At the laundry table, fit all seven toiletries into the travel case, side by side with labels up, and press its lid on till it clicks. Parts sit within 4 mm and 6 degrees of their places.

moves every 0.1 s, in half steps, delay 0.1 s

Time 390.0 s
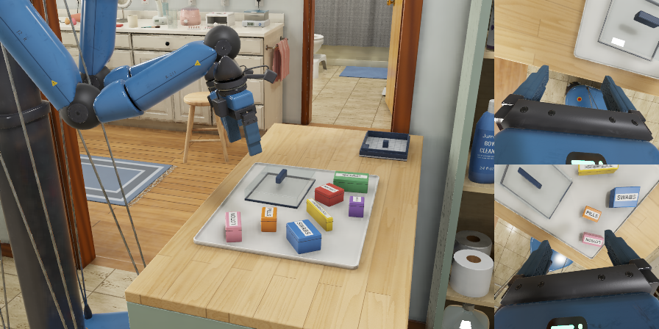C523 R497602526518598505544497410094e412574517 L492621610536593491475500403094e392583612

hold
R500500492 L502500498502504500500
R501502478498498498500 L506500494502510498500
R502504458496498496500 L511500489504518496500
R503504440496496496497 L515500483508526496500
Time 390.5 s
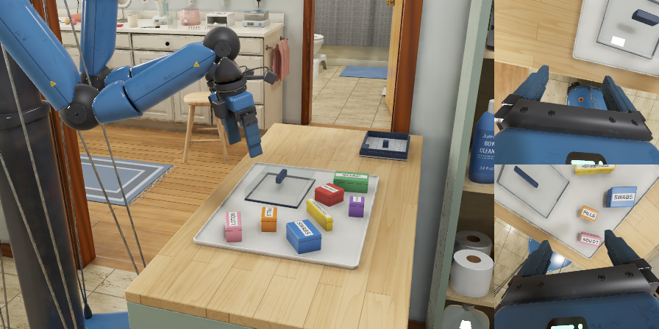C523 R497602522519598505545495411094e412574517 L493621609536593490470501405094e393583612

R501506430494494496500 L519498477510532494500
R498506424492496496500 L521498475510534492497
R496506422492496496500 L521500475510534492500
R494506422492494496497 L519500475508534494496
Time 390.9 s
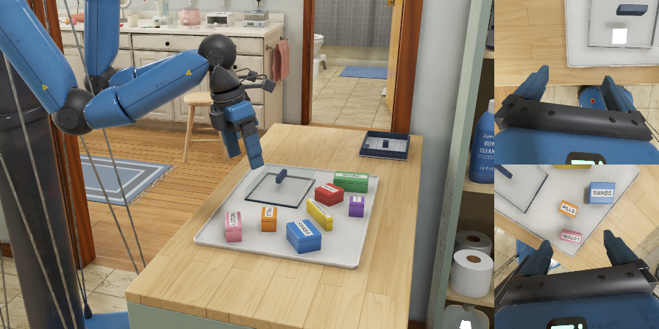C523 R497603506522598501548490413091e410575512 L497621604538592488448510415094e396584613

R490506421492494496500 L517498475508534494506
R488504423492496496500 L519498473510534492500
R484506423490496496500 L519498473510534492500
R482506423490496498497 L517498473510534492500
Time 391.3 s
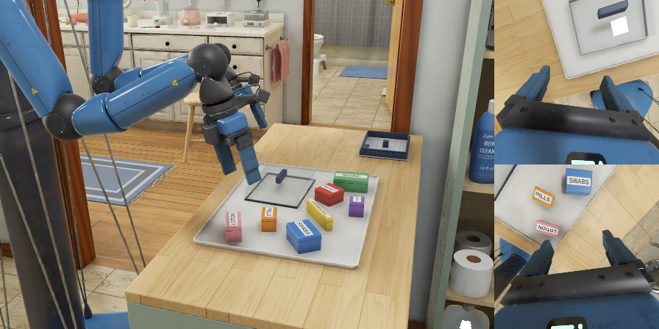C523 R495605491525597497551484415088e407576507 L501621599539591485431518430090e400584614

R480504425490496498507 L517498471510534492500
R478504425490494498500 L517498471510534492503
R474506425490494500500 L515496471510536491500
R472504427490496500497 L516496469508534490494
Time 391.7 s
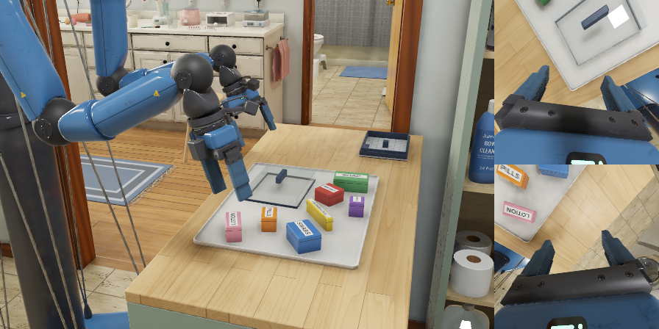C523 R490606472527596490554476419085e403578503 L505621591540590482415529456093e404585614

R469504428490496500500 L516496469508534492500
R465504428488496499496 L516496469510534492493
R463504430488496501506 L514496469510534491500
R461504432488496501500 L512496467510534491500
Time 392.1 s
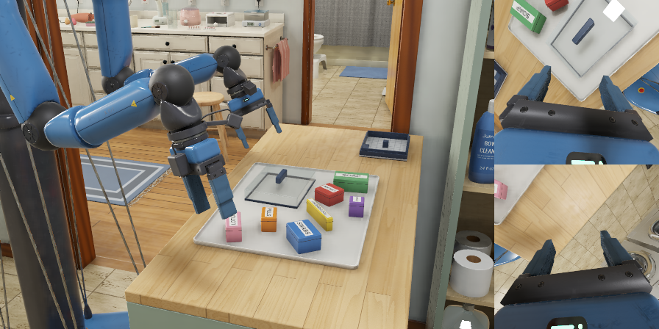C523 R483607456528595484557470423081e400579499 L509620584540589478409537482086e409585613

R459504434490496502500 L514496467510532490500
R457504434490496502497 L514496467510532491500
R455502436488496501500 L510496466508534490500
R453502438488496503506 L510494464508534490497
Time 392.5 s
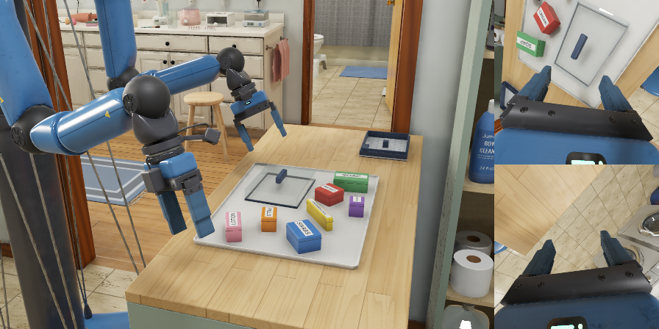C523 R474608441528593477560464428081e395579497 L512619577541588475411544509086e412585613

R449504439490496506500 L510494464510534491500
R449502441490496506500 L510496464511534489500
R447502443488496505500 L510494464511532489500
R443502445488496505497 L508494464511532489500
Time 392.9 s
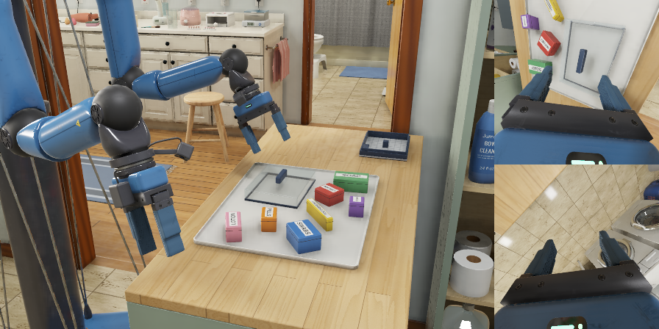C523 R462609427526592470563461433077e391580495 L514618569541587472421549536083e416585612

R443502447490496506500 L508494462509534488500
R440502449490496506500 L508494462509534488500
R438502451490496508500 L506494462511532489500
R438502453490496508497 L504494462511532489497
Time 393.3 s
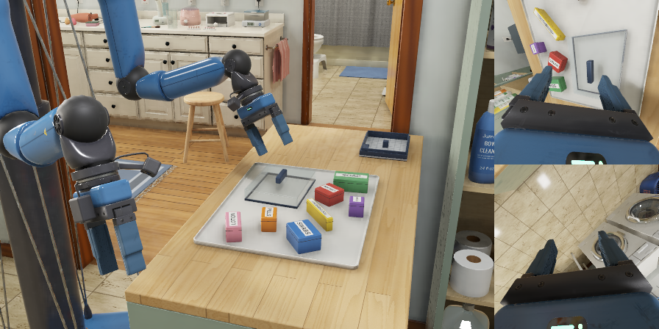C523 R451609417523591465567459438074e387581494 L516617561541586468435552555083e420585610

R436502457490496508500 L504492462509532488500
R434502459490498509500 L504492460509532488496
R434500461490498509500 L502492460509532488506
R432500463490496509497 L502492462509532486500
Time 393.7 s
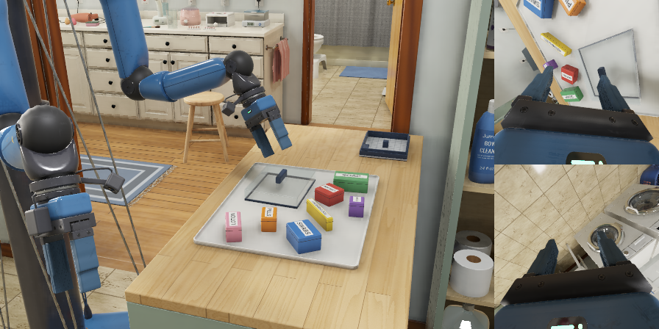C523 R435610406518589458572458444071e382582494 L517616551540584464459552575079e423584608

R430502467491496512500 L502494462511532487500
R429502469491498512500 L500492460511532487500
R429500471491498512500 L500490458509532486500
R427500472491496512497 L498492458509532486497
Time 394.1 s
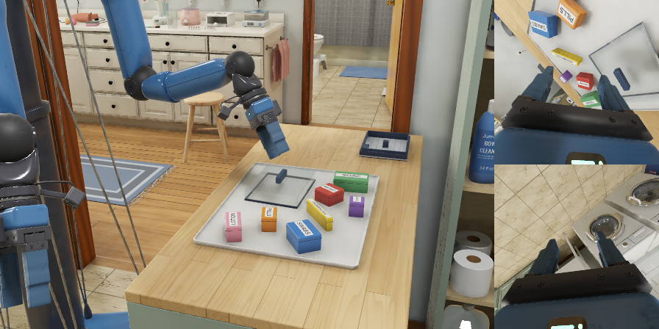C523 R419610398512587452576461449068e379583495 L517614543539583461484548586079e426584605

R427500476493496512507 L498492460509532486500
R425500478493498514500 L496490460509532486500
R425498480493498514500 L494492460509532486500
R425500484493498514497 L494492458509532484500
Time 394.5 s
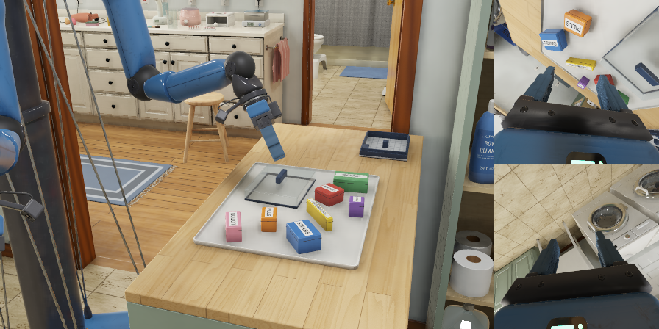C523 R403610393506585448581466453065e375583496 L516612533538582457512542590076e429583602

R425500486493498514507 L496490458507532484500
R424500488493498514500 L494490458507532484503
R424498492495498516500 L492490460509530484500
R422498494495498516504 L490490459509530484497
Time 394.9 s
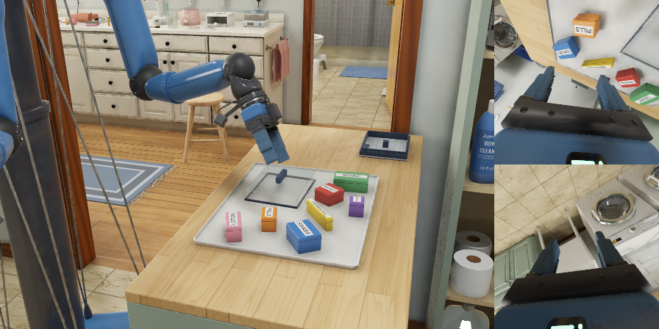C523 R386611390498583444585472456062e372584498 L515611524537580453538533586077e431582599

R422498496497498516500 L490490457509530484500
R424500500497498516500 L490488457507530484493
R424500502497498516500 L488488457507532484500
R424498506497498516506 L486490457507532484500
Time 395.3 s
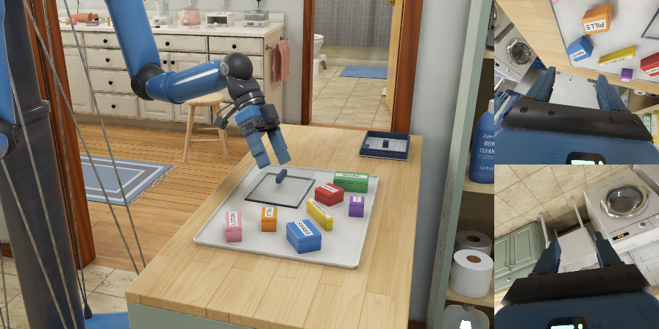C523 R369610390490581442589482459059e370584501 L513608514535579450561522576072e433581595

R424496508499500516500 L488488459507530484500
R425498510499500518500 L486488459507530482500
R429498513499498516500 L486490461507528482503
R435498513501498514500 L486490463507526484500
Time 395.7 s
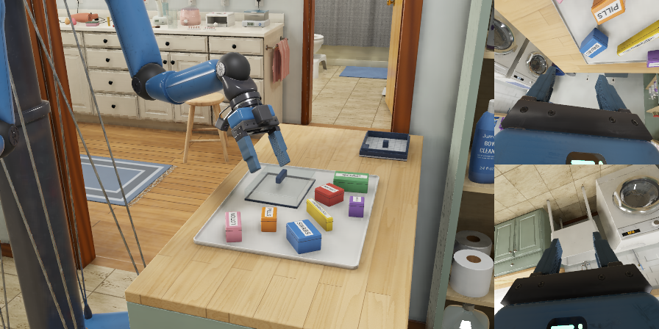C523 R352610392480578441591493460056e368584503 L510606505533577446579509560072e435580591

R449498512501500512500 L489492471505520488500
R468500508500500508503 L493494482502514494500
R484500505500500504500 L496496490500508496503
R494498502 L498498498500502498495
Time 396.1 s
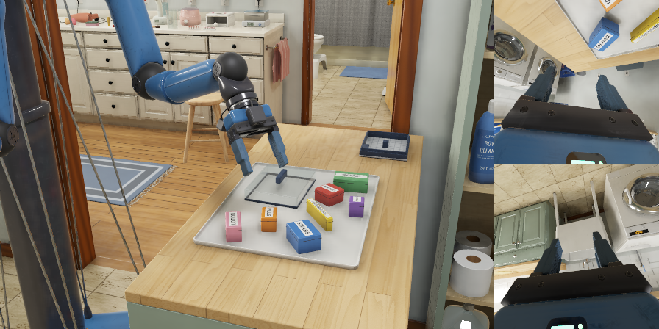C523 R342610394475577441592499461057e368585505 L508604499531577444587500549076e436579589

R498498500500500502496 L500500502500500500500
hold
L500500500
R502500500500500500506
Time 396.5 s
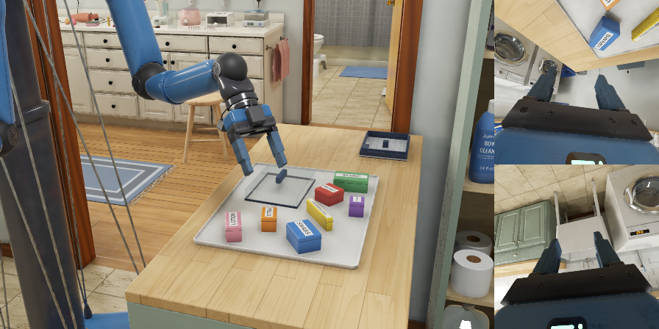C523 R342610394475577441592500461055e368585505 L508605499531577444587500548070e436579588

hold
hold
hold
B501502501
B502508504
